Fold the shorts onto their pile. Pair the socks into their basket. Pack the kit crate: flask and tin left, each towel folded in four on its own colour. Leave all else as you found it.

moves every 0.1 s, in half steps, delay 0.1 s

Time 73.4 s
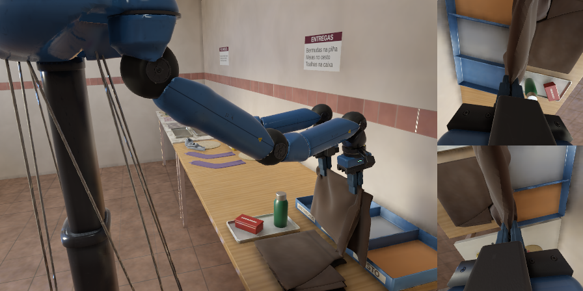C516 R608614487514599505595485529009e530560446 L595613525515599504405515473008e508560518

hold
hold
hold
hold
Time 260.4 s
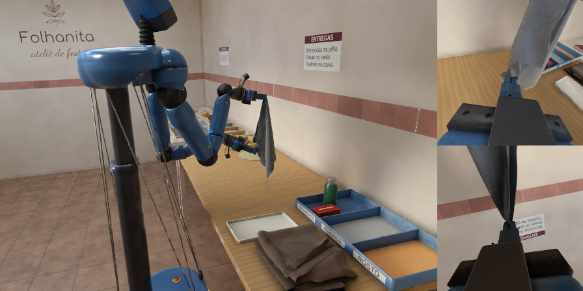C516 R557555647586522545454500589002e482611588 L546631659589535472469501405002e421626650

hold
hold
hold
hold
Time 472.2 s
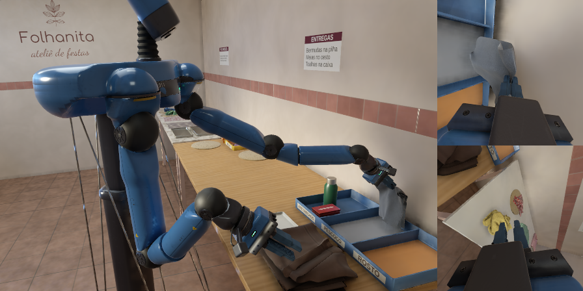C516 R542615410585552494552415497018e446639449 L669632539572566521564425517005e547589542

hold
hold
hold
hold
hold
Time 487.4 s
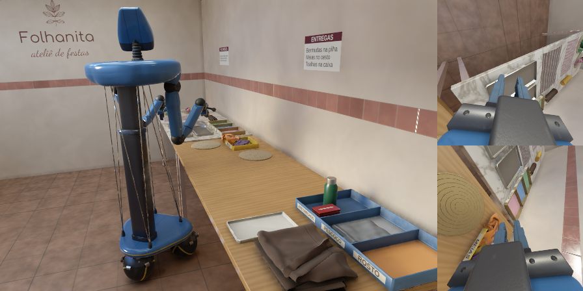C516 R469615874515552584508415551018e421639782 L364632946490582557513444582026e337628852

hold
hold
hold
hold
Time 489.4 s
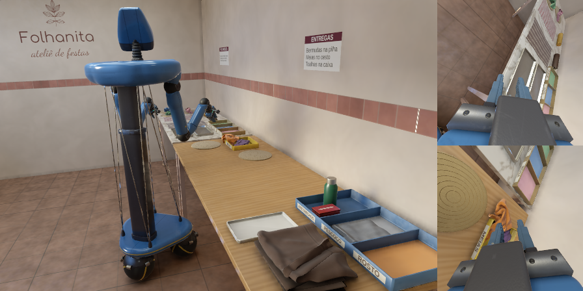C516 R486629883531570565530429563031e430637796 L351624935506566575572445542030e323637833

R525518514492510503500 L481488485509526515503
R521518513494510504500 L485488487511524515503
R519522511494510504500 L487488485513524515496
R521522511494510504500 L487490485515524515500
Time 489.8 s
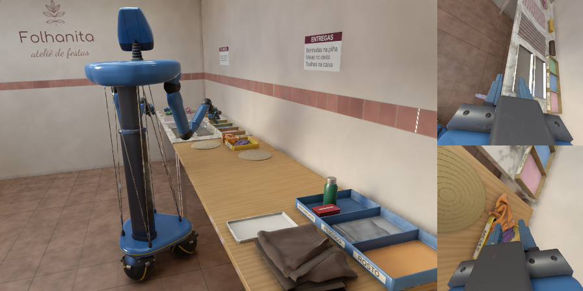C516 R491633886533574558538433564036e433635801 L347622931515561578585452522033e319638827

R521522513496508504503 L487490485517524515500
R521524515496508504500 L487492483517524515500
R521524515496510504504 L489490483517526515500
R519522515496510502500 L489490485517526515500
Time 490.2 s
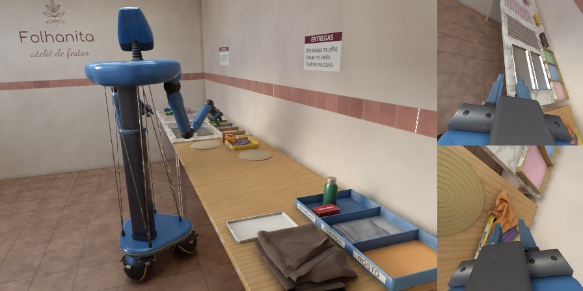C516 R496639889535578552544437564036e435634804 L344620927523553581592461500029e316639819

R517520515496508502505 L489492485517524517500
R515522515494508504500 L489494485517524517500
R515522513494508504500 L491492485517524515500
R515520513496508504500 L491490485515524515500
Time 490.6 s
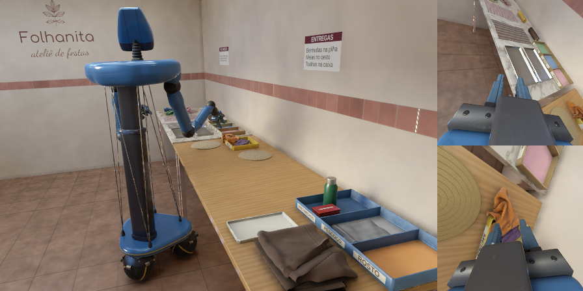C516 R500644893536581547550441563041e437632808 L341618924533546583594475477029e315639812

R515522513498508504500 L491490487515522515500
R513520513498506502505 L493492488513520513500
R509518511496506502503 L493494488511520511504
R507516508496504502500 L493494490511518511500
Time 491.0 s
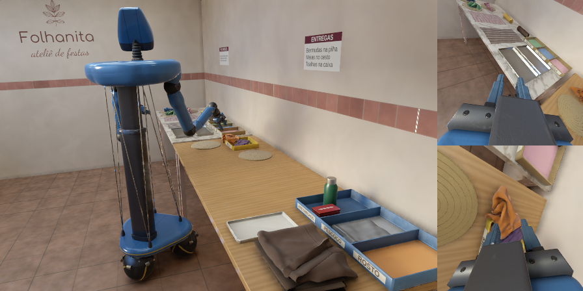C516 R503649896537583543555444562046e439631811 L339616921542541581590488459029e316638809

R507514508498504502500 L493496492511516511500
R508512506 L494496494509512509500
R506510504498502500500 L496498494506510506497
L498498496
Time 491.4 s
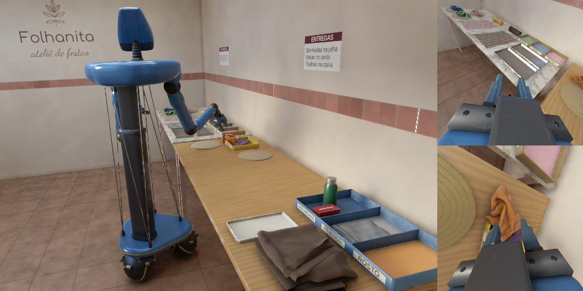C516 R505652898537584540557446561044e441629814 L338615918549538579585500447033e316638808

R500500502
L500498500502500500507
hold
L500500500500500500500
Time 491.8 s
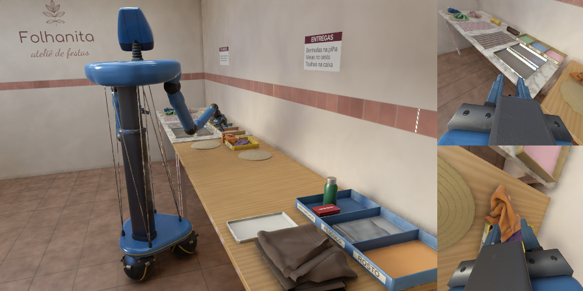C516 R505653898537584539558446561044e441629814 L338615918550537578584501446030e316638808

hold
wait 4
R502500498
hold
hold
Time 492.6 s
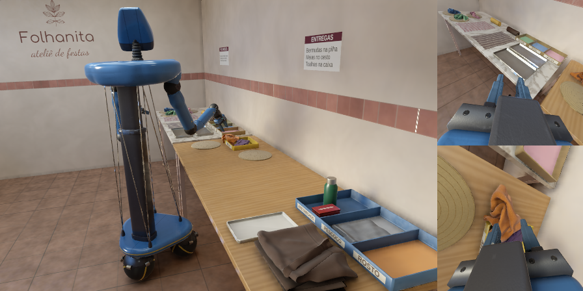C516 R506653898537584539558446561044e441629814 L338615918550537578584501446030e316638808

hold
R506510504
R511520509
R517526511
R519530515
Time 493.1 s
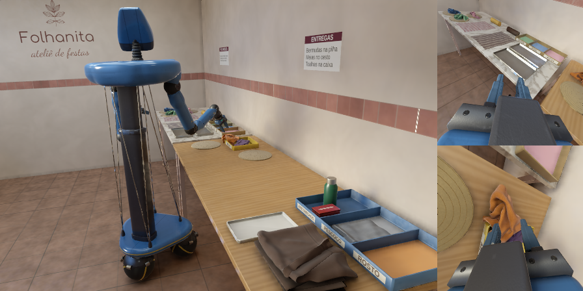C516 R507655899537584539558446561044e441629814 L338615918550537578584501446030e316638808

R519532515
R519532515
R517528513
R513524511
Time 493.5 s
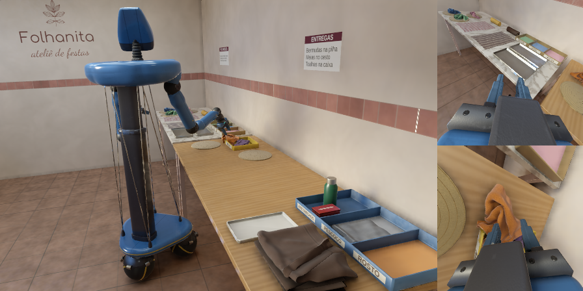C516 R511662902537584539558446561044e444627817 L338615918550537578584501446030e316638808

R509520509
R507518508
R507516508
R507514508
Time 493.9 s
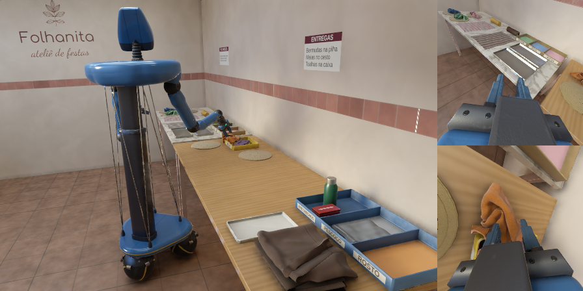C516 R514667905537584539558446561044e445626818 L338615918550537578584501446030e316638808

R504510504
R502506502
hold
R500502500
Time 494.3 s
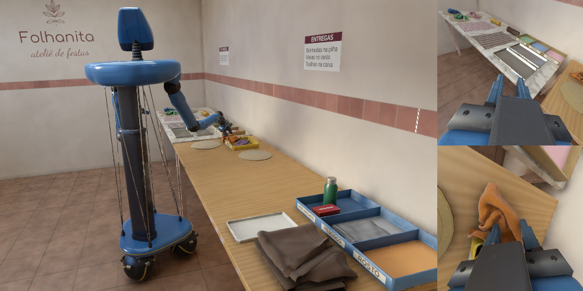C516 R515670906537584539558446561044e446625819 L338615918550537578584501446030e316638808

R500502500500500502493
hold
hold
hold
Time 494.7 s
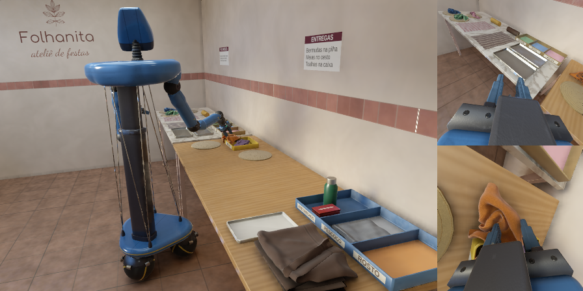C516 R515670906537585539558447561042e446625820 L338615918550537578584501446030e316638808

hold
hold
R500498500500500498494
hold
hold
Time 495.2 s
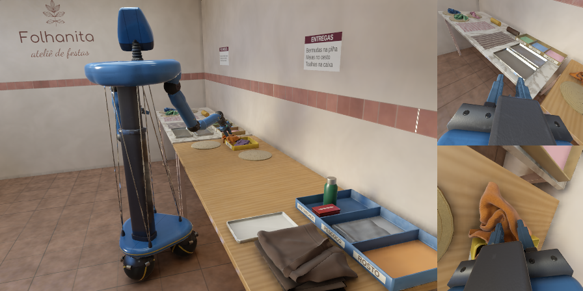C516 R515670906537584539558446561031e446625819 L338615918550537578584501446030e316638808

hold
R500500500500500500493
hold
hold
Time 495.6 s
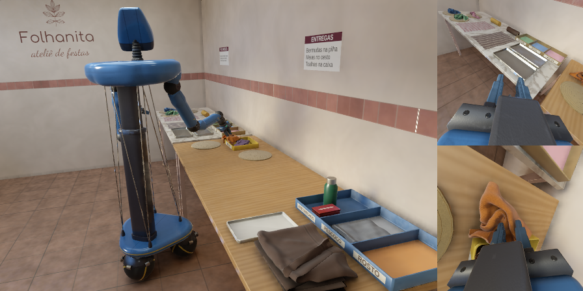C516 R515670906537584539558446561024e446625819 L338615918550537578584501446030e316638808

hold
R500500500502500500494
hold
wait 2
R500498500500500500493
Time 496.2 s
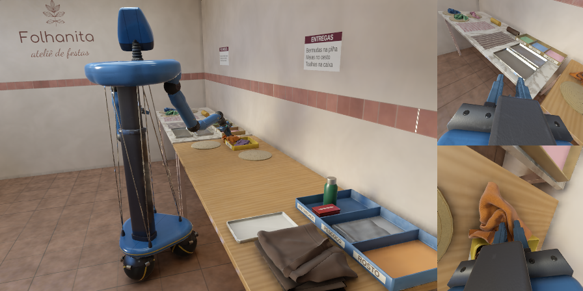C516 R515670906537584539558446561018e446625819 L338615918550537578584501446030e316638808

hold
hold
hold
R500500500500500500496
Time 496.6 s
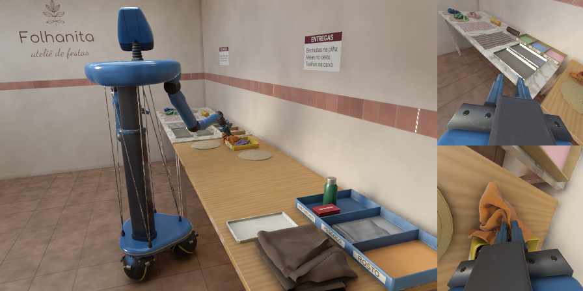C516 R515670906537584539558446561011e446625819 L338615918550537578584501446030e316638808

hold
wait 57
R500494498
R498488498
R496482498
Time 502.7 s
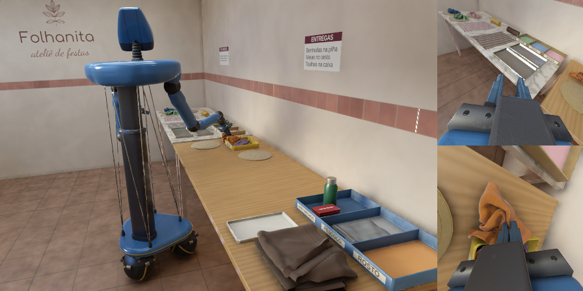C516 R515669906537584539558446561006e446625819 L338615918550537578584501446030e316638808

R496478498
R496474498
R496472496
R496472496
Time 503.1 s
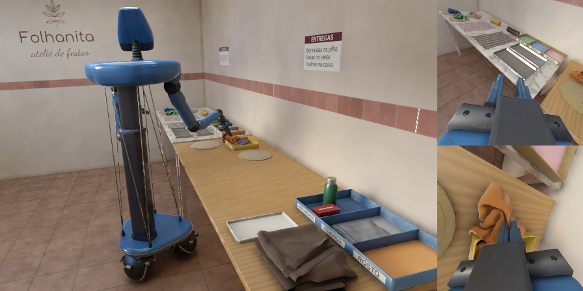C516 R514665906537584539558446561006e446626819 L338615918550537578584501446030e316638808

R498470496
R498468494
R501466492
R501462492
